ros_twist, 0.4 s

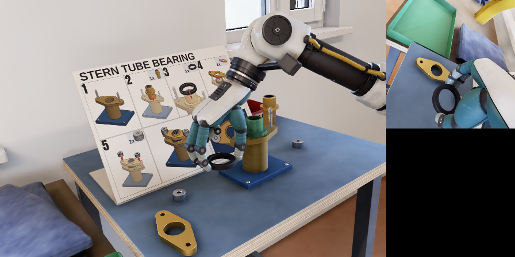R 428 -206 115, 0 0 -100, 84 55 0, 49, tips 15 14 124, 24 78 125, 7 78 125, -10 42 56, -22 41 51. Base. Camera 340 350 383, 22 -91 -34, -98 -20 -9

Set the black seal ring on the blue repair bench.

twist: {linear: {x: 0.001, y: 0.011, z: -0.126}, angular: {x: 0.01, y: -0.02, z: 0.05}}
gripper: {position: 0.035}
thumb: {thumb_x: 0.000, thumb_y: 0.000, thumb_z: 0.000}
index: {index_x: 0.000, index_y: 0.000, index_z: 0.000}
middle: {middle_x: 0.000, middle_y: 0.000, middle_z: 0.000}
ring: {ring_x: 0.000, ring_y: 0.000, ring_z: 0.000}
little: {little_x: 0.000, little_y: 0.000, little_z: 0.000}
cmd_vel: {linear: {x: 0.000, y: 0.000}, angular: {z: 0.000}}
